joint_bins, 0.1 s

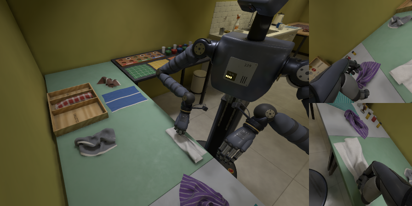R joints 12 51 -65 134 7 -72 55, 301 -138 17, -13 -5 -99, 93 34 -14, 0, tips 21 44 80, 17 48 125, 6 44 75, -10 40 66, -22 38 60. L joints 28 45 -51 143 17 -87 54, 403 122 177, 13 -4 -99, -96 25 -14, 60, tips 15 -9 124, 21 -84 125, 4 -84 125, -13 -85 122, -28 -87 109. Torso joints 759. Base. Camera 890 148 732, -59 -53 -61, -68 74 2

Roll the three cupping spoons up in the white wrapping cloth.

128 129 128 131 129 126 128 0 128 128 128 128 128 128 128 128 128 128 128 128 128 128 128 128 128 128 128 128 128 128 159 128 128 128 128 128 128 128 128 128 128 128 128 128 128 128 128 128 128 128
